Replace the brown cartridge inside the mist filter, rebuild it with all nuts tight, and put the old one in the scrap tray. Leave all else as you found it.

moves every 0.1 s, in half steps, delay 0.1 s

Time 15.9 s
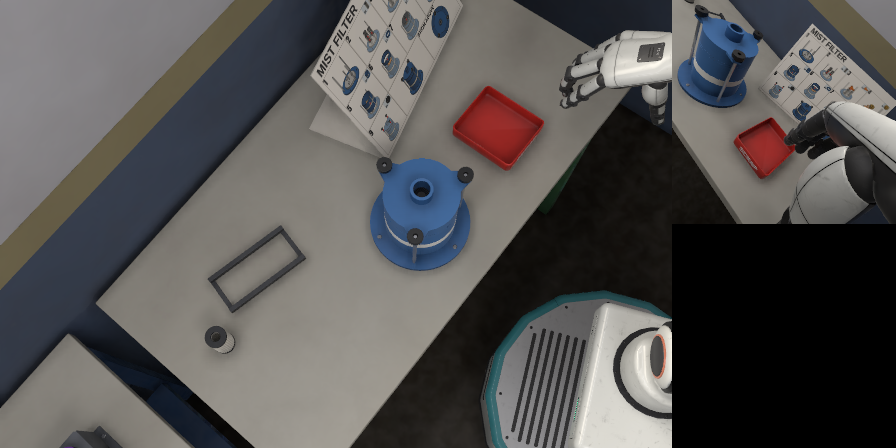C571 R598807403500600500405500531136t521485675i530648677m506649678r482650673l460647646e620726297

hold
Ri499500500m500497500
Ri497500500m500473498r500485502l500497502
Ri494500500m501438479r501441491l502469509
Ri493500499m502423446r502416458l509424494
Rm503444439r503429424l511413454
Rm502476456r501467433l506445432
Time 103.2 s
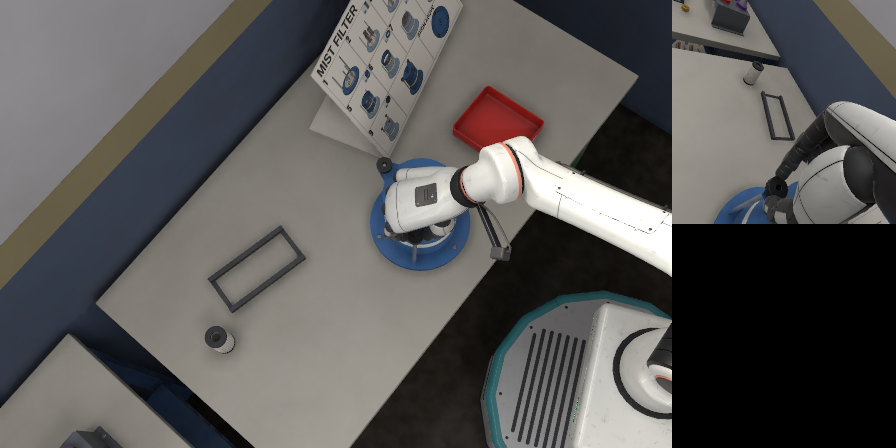C571 R505811346499600503400499493012t521543677i522588678m509564589r486561579l469559572e617726290

R500498500498458499500
R501498498498458499500
R501500498499460498500
R500500500499462498500
R502498501497462497500
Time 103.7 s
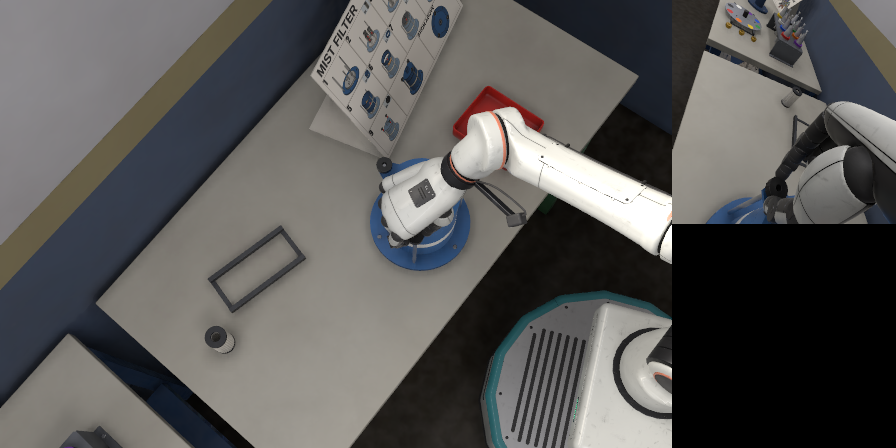C571 R505811346498600503410499455012t521542677i522587678m509564589r486561579l469559572e608727298

R502498501497462497500
R502500501499462498500t500511497
R502500499499462498500
R501500498499462498500
R501500498499462498500
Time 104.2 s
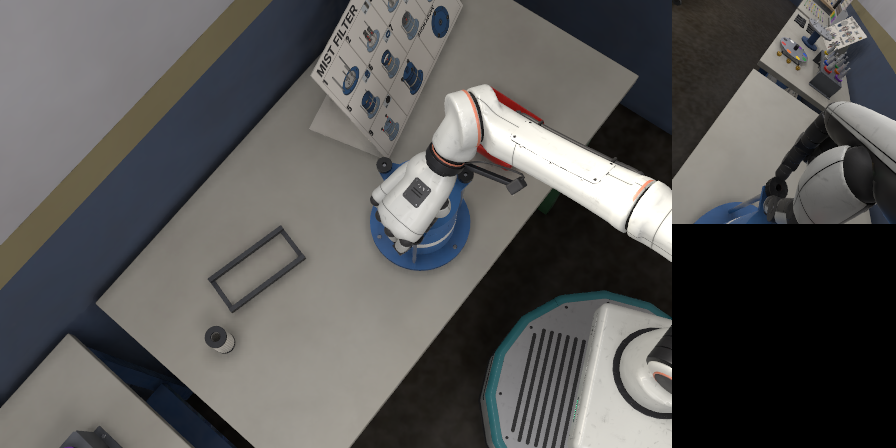C571 R506811346498600502432500426012t521543676i522587678m509564589r486561579l469559572e600729306

R502500499499462498500
R502500501499462498500
R500498500499462496500
R501498498499476496500
R501500498
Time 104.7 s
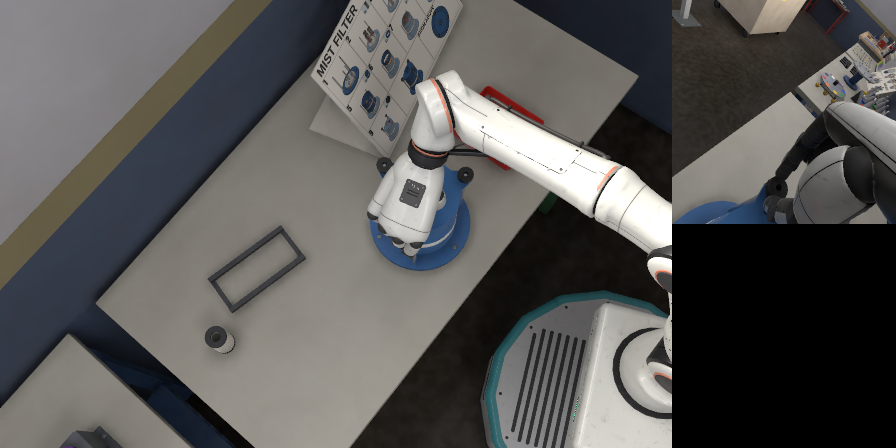C571 R506811347497600502462501408012t522543676i522587678m509564589r486561579l469559572e592733312

hold
hold
R502498499500500500500
hold
R501498498
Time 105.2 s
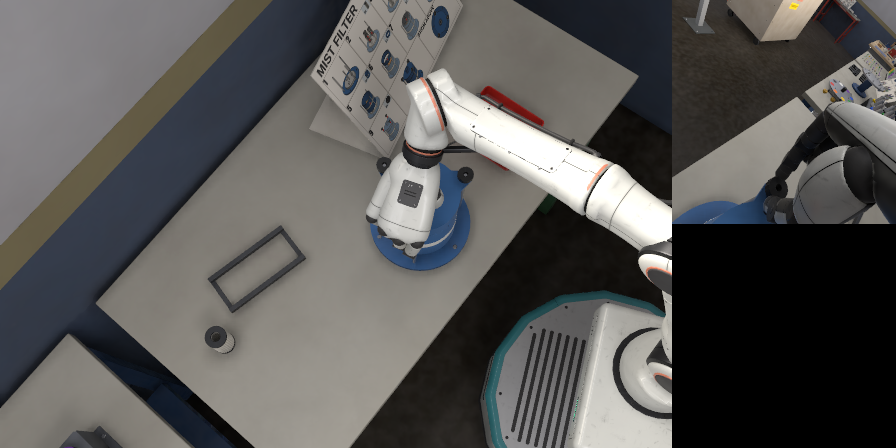C571 R506811347498600502463501407012t521543676i522587678m509564589r486561579l469559572e591733312

hold
R501496498
hold
R502498499
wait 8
R500498500t501510498
hold
hold
hold
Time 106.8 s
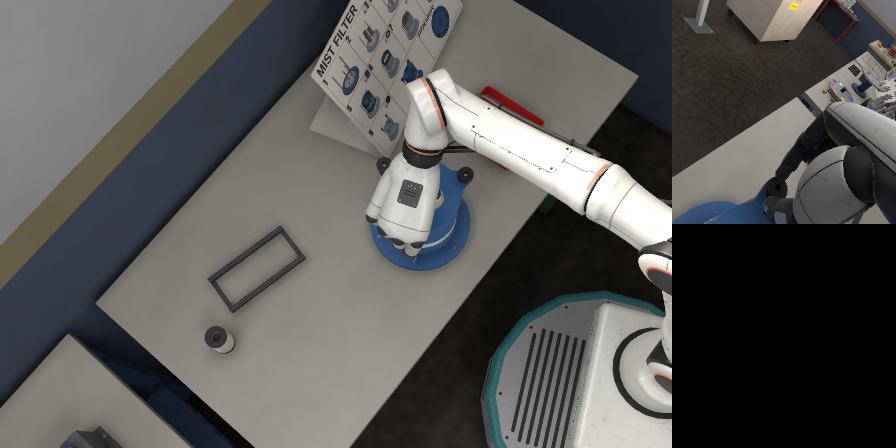C571 R506811347498600502463501407012t522542677i522587678m509564589r486561579l469559572e591733312

hold
R502498499
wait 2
Rt500509498i501491498
Rt500504499i500496499
Rt500499500i500501500
Rt500499500i500501500
Rt500498500i500502500
Rt500498500i500502500
Rt500496500i500504500
Rt500497500i499505500m500499502r500499502l500499502
Rt500500499i499503500m500500503
Rt500502500m500498510r500497509l501497507
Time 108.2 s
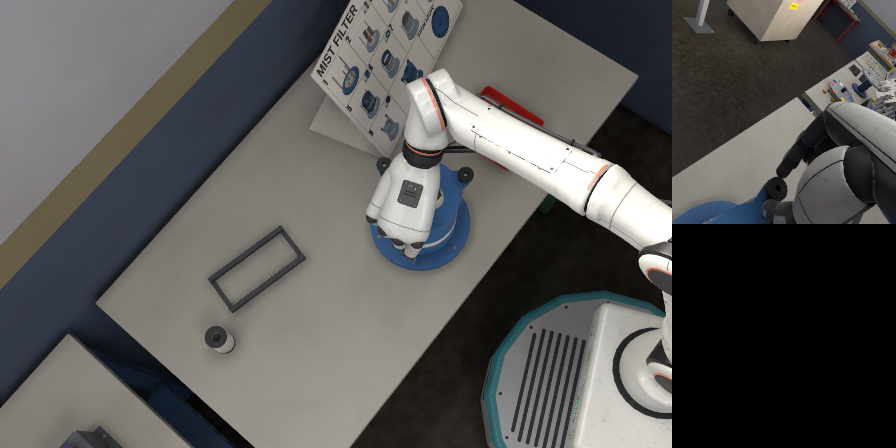C571 R506811346498600502463501407020t521537677i522594679m509563590r486560580l469559573e591733312

Rm500499506r500498506l501498504
Rm500499510l501498508
Rm500500507r500500503
Rm500500507l501499506
Rr500500503
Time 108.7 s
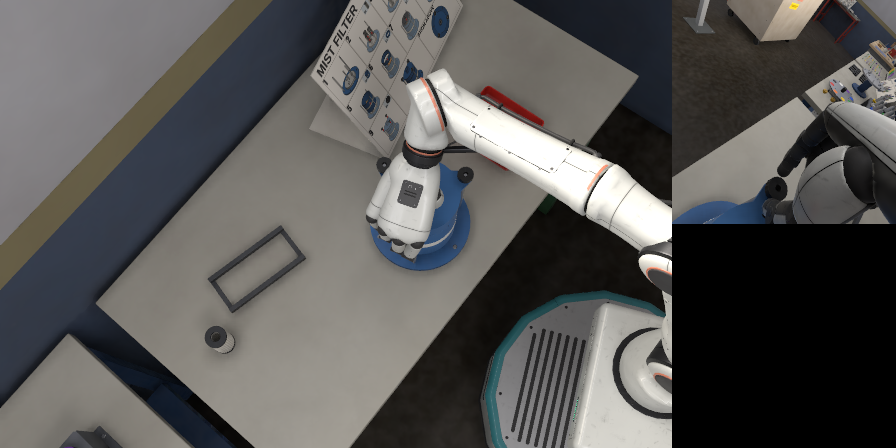C571 R506811347498600502463501407018t522539677i522594679m509562602r486558588l469556582e591733312

Rm499500502r500500503
Rr500500503
Rr500500503
Rr500499502
hold
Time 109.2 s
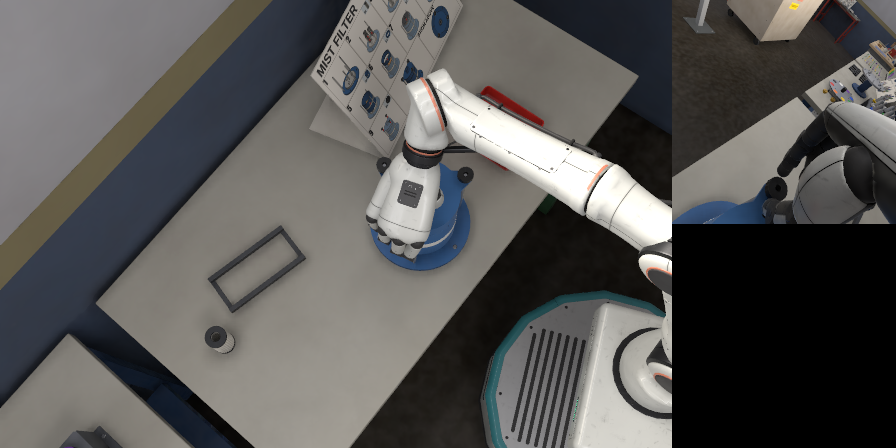C571 R506811347498600502463501407018t522539677i522594679m509561605r486557594l470555585e591733312

hold
R502498499500514500500
R502498501500530500500
R504498499499536502500
R504498499499538502500m500500501
R502498499501540502500
